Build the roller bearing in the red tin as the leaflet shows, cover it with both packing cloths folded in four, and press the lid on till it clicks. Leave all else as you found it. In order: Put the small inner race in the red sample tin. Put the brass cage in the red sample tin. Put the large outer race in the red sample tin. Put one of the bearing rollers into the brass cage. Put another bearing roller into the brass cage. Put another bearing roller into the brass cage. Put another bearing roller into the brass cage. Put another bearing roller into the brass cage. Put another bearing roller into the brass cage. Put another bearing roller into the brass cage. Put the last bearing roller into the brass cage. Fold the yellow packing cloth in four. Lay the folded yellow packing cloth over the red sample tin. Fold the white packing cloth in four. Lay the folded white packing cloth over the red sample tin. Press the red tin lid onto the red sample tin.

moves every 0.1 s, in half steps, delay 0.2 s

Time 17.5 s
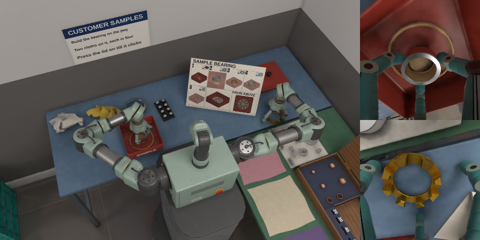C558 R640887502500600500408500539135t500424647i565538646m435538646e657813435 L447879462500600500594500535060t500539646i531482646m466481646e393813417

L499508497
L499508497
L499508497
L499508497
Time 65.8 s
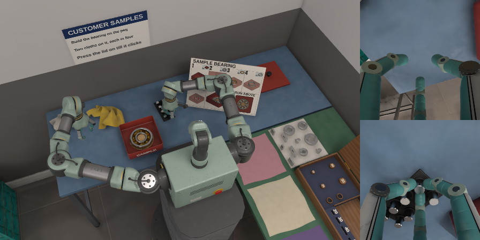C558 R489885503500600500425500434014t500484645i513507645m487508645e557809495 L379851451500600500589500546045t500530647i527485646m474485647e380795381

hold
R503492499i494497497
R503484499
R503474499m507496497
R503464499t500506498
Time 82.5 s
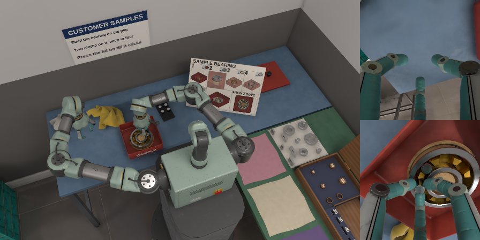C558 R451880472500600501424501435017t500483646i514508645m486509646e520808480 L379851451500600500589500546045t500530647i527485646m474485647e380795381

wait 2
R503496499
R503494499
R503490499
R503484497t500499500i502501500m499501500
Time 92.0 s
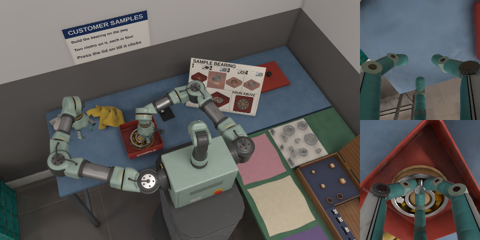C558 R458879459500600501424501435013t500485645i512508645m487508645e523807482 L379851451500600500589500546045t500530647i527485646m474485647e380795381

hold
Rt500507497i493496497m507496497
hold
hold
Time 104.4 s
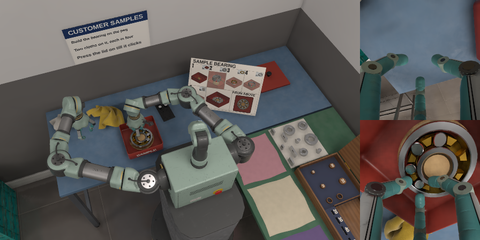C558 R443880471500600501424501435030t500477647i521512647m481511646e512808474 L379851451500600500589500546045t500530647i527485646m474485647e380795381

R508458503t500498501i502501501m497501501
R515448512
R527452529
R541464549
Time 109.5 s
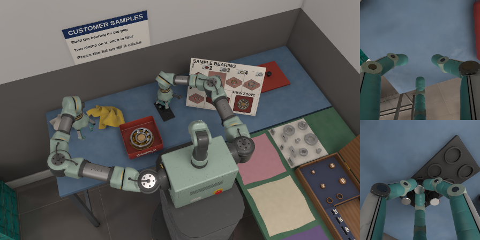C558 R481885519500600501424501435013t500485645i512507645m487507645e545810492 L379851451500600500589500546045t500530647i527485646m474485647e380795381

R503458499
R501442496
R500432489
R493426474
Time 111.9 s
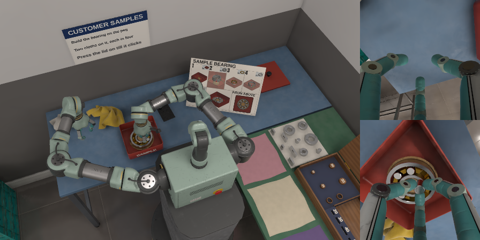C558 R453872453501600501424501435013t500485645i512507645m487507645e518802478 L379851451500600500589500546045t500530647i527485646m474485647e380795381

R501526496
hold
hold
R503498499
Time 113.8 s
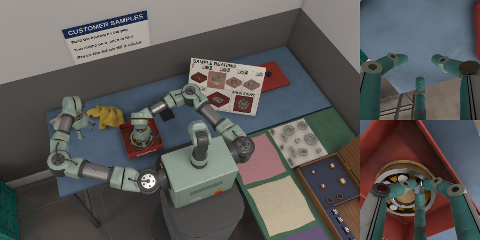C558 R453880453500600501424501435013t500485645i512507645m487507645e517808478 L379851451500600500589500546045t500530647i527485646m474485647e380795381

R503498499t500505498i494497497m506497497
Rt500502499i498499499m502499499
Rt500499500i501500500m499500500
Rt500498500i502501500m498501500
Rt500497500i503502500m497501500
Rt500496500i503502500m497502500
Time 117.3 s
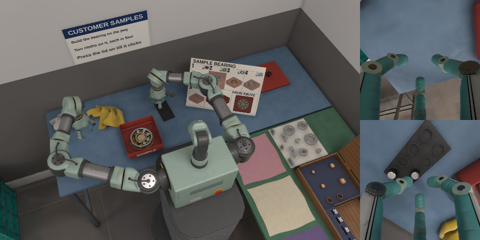C558 R472875514500600500424500435029t500477647i519511646m481511647e538805489 L379851451500600500589501546045t500530647i527485646m474485647e380795381

R504536500
R503526497
R503512499
hold
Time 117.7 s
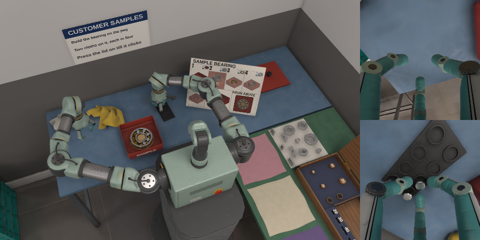C558 R473884515500600501424501435029t500477647i519511646m481511647e537810489 L379851451500600500589500546045t500530647i527485646m474485647e380795381

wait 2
R503498497t500501500i499500500m501499500
Rt500503500i498499500m502499500
Rt500503499i496498499m504498499
R503500497t500502500i499499500m502499500
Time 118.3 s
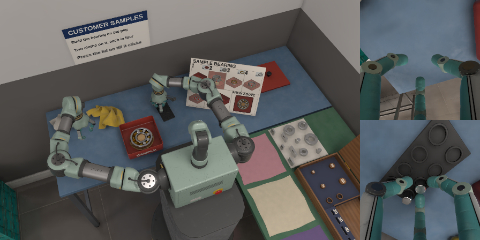C558 R473885515500600501424501435028t500478647i519511646m481511647e537811489 L379851451500600500589500546045t500530647i527485646m474485647e380795381

Rt500503499i497498499m504498499
Rt500502501i499499501m502499501
Rt500501499i498499499m503499499
R503496497t500505498i494496497m506496497
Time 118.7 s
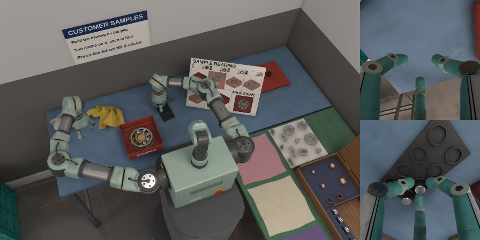C558 R473886515500600501424501435021t500482646i516509646m484509646e537811489 L379851451500600500589500546045t500530647i527485646m474485647e380795381

Rt500501499i499499499m502499499
Rt500504499i496498498m505497498
Rt500506498i492496497m508496496
Rt500507497i491495496m509495495
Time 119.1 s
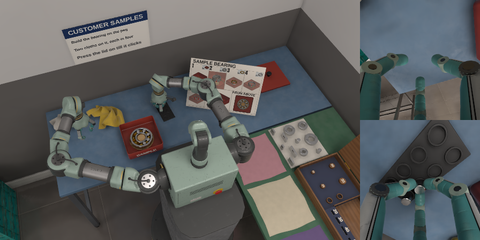C558 R473886515500600501424501435016t500483645i514508645m487508645e537811489 L379851451500600500589500546045t500530647i527485646m474485647e380795381

hold
hold
Rm508495496
hold
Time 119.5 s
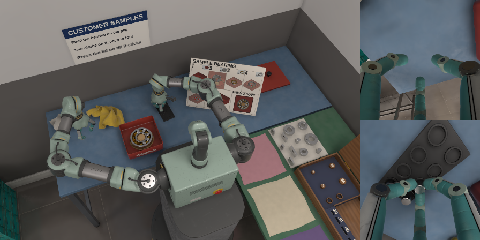C558 R473886515500600501424501435013t500485645i513507645m488507645e537811489 L379851451500600500589500546045t500530647i527485646m474485647e380795381

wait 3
R503492497
R503484497
R503472497
R503460499
R501446498
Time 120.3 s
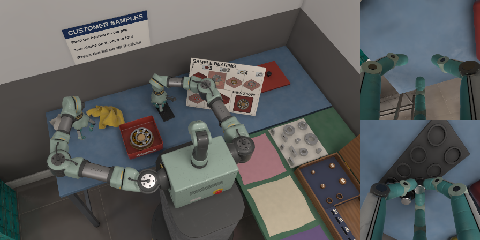C558 R473884515500600501424501435013t500485645i513507645m488507645e538810489 L379851451500600500589500546045t500530647i527485646m474485647e380795381

R498434493
R491426479
R480426463
R464444442
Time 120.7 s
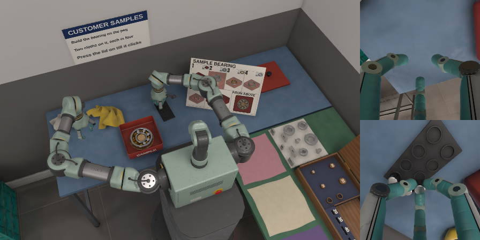C558 R472876515500600501424501435013t500485645i513507645m488507645e538804489 L379851451500600500589501546045t500530647i527485646m474485647e380795381

R453466425
R448484417
R445494413
R444498415
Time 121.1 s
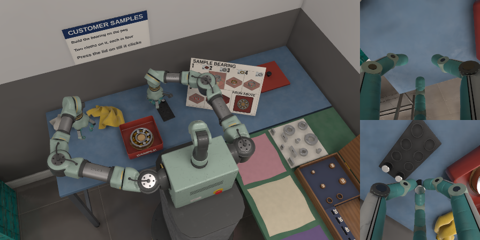C558 R466868505500600501424501435013t500485645i513507645m488507645e533799487 L379851451500600500589501546045t500530647i527485646m474485647e380795381

R444500415
R444500415
R443498413
R443496413
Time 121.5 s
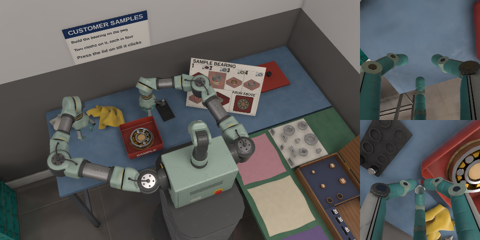C558 R456868491500600501424501435013t500485645i513507645m488507645e525799482 L379851451500600500589500546045t500530647i527485646m474485647e380795381

R443496413
R444498415
R447502419
R457516433
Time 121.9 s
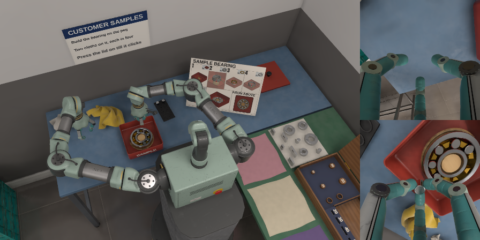C558 R447868479500600501424501435013t500485645i513507645m488507645e518799478 L379851451500600500589500546045t500530647i527485646m474485647e380795381

R469530450
R483542470
R494542487
R500534494
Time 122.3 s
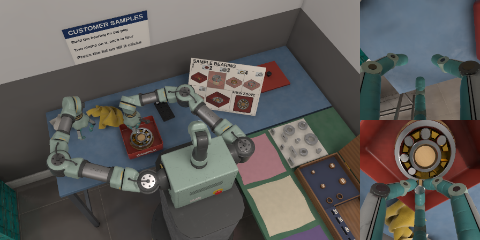C558 R439871466501600501424501435013t500485645i513507645m488507645e508803470 L379851451500600500589500546045t500530647i527485646m474485647e380795381

R503524499
hold
hold
hold
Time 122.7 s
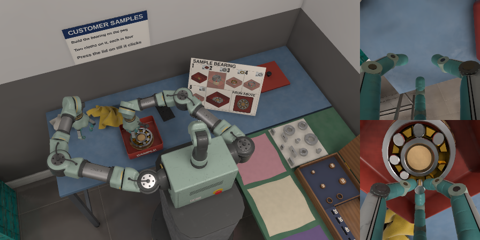C558 R438877465500600501424501435013t500485645i513507645m488507645e507806470 L379851451500600500589501546045t500530647i527485646m474485647e380795381

hold
Ri492496496m509496496
R503498497
R503500497
R503502497
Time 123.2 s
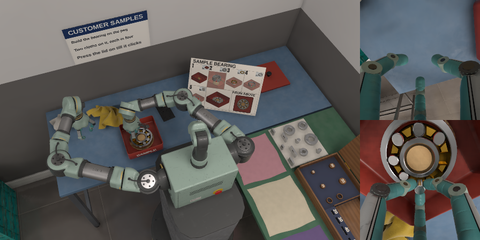C558 R438877465500600501424501435013t500485645i513507645m488507645e508806470 L379851451500600500589500546045t500530647i527485646m474485647e380795381

R503504499
R503504499
R503506499
R503506497
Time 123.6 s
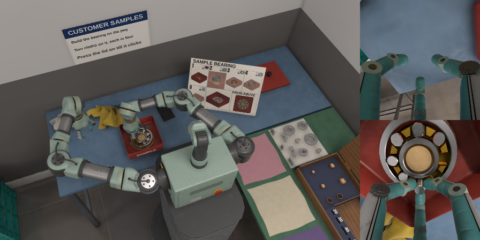C558 R438878465500600501424501435013t500485645i513507645m488507645e507807470 L379851451500600500589500546045t500530647i527485646m474485647e380795381

R503506497
hold
R504502500
hold
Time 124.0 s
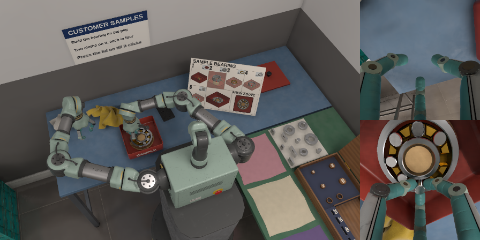C558 R438880465500600501424501435013t500485645i513507645m488507645e507808470 L379851451500600500589500546045t500530647i527485646m474485647e380795381

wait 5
R505496498
hold
hold
hold
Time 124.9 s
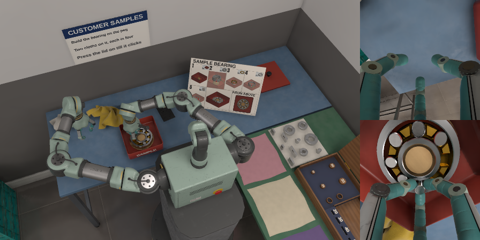C558 R438880465500600501424501435013t500485645i513507645m488507645e508808470 L379851451500600500589500546045t500530647i527485646m474485647e380795381

Rt500504498i494497497m506496497
Rt500501499i498499499m502499499
Rt500499500i501500500m499500500
Rt500498500i502501500m498501500
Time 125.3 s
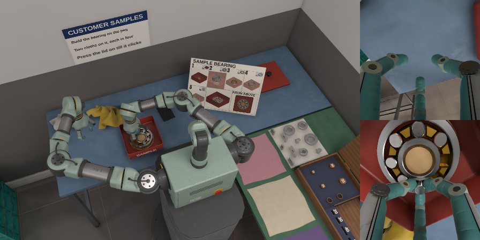C558 R438880465500600501424501435014t500484645i513507645m487507645e508808470 L379851451500600500589500546045t500530647i527485646m474485647e380795381

Rt500497500i503502500m498502500
Rt500497500m498502500
Ri502502500m497502500
R503498499t500497501i503502501m496502501
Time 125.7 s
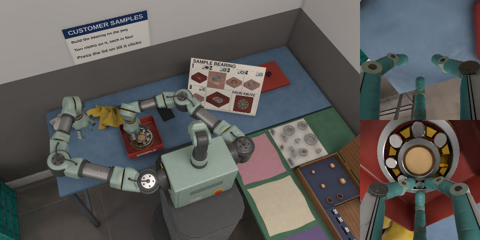C558 R438880465500600501424501435019t500482645i515509645m485509646e508808470 L379851451500600500589501546045t500530647i527485646m474485647e380795381

hold
R503496499t500498501i503501501m497501501
R503494497
R503488497m497501501
R503482497t500499500m499501500
R503470499
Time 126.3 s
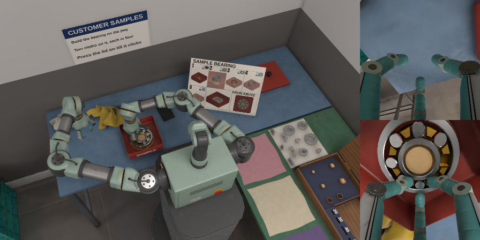C558 R438880465500600501424501435028t500478646i519511646m481511647e508808470 L379851451500600500589500546045t500530647i527485646m474485647e380795381

R504460501
R511450510
R520448522
R535458545
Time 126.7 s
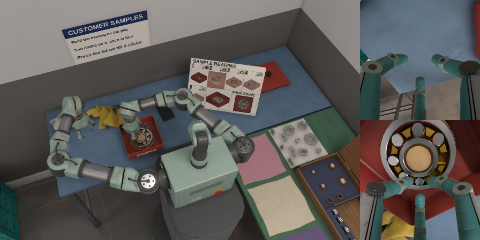C558 R438875465500600501424501435029t500477646i519511646m480512647e508804470 L379851451500600500589500546045t500530647i527485646m474485647e380795381

R546474566
R555488582
R558494590
R562496591
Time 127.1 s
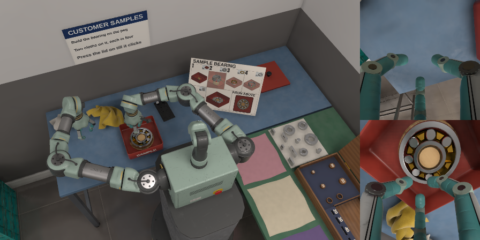C558 R443869473500600501424501435029t500477646i519511646m480512647e515800476 L379851451500600500589500546045t500530647i527485646m474485647e380795381

R563496589
R563496589
R564496588
R563496589
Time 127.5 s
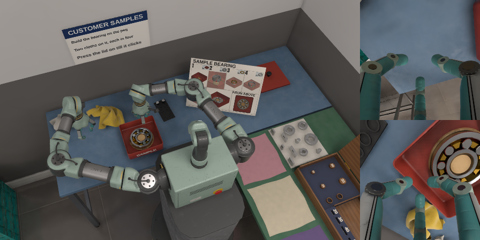C558 R453869489500600501424500435029t500477646i519511646m480512647e524800482 L379851451500600500589501546045t500530647i527485646m474485647e380795381

R563498589
R562498591
R561498589
R561498589
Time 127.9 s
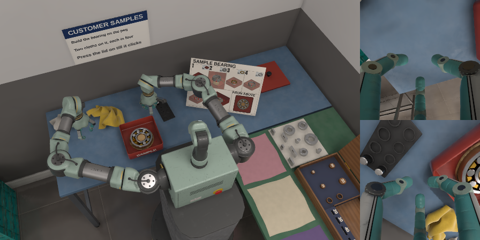C558 R463869504500600501424500435029t500477646i519511646m480512647e531800486 L379851451500600500589501546045t500530647i527485646m474485647e380795381

R561500589
R557516581
R552534568
R536554546
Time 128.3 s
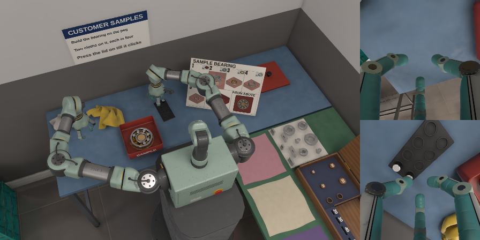C558 R471869517500600500424500435029t500477646i519511646m480512647e535800488 L379851451500600500589501546045t500530647i527485646m474485647e380795381

R523562525
R509560510
R504552501
R503538497
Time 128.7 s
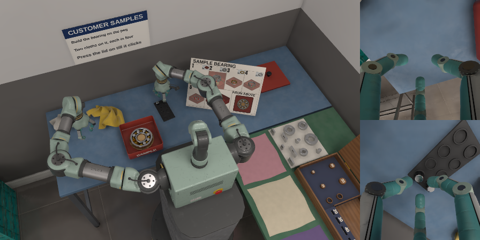C558 R477878527500600500424500435029t500477646i519511646m480512647e536808489 L379851451500600500589501546045t500530647i527485646m474485647e380795381

R503524497
R503512497
hold
hold
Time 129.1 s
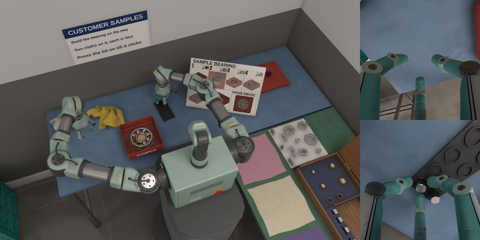C558 R478884528500600501424501435029t500477646i519511646m480512647e536811488 L379851451500600500589500546045t500530647i527485646m474485647e380795381

hold
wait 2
R502496494
hold
hold
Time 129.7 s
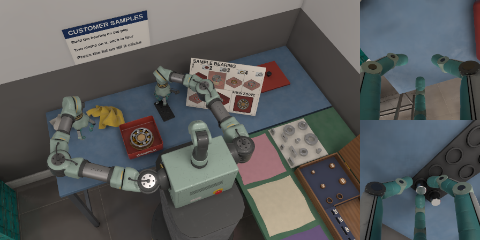C558 R477885528500600501424501435029t500477646i519511646m480512647e535812488 L379851451500600500589500546045t500530647i527485646m474485647e380795381

hold
Rm501499500
R501498496t500503499i496498499m505497498
Rt500503500i498499500m502498500
Ri498499499m502499499
Rt500504499i494497498m506497498
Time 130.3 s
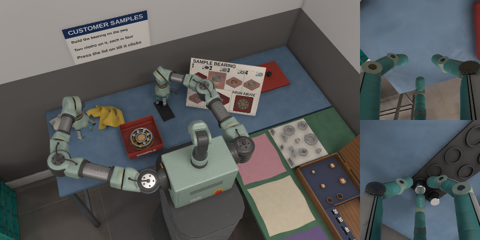C558 R477885527500600501424501435024t500479646i517510646m483510646e535812488 L379851451500600500589501546045t500530647i527485646m474485647e380795381

Rt500501500i499500500m501500500
Rt500503499i496498499m504498499
Rt500498501i503501502m497501502
Rt500502499i498499499m502499499
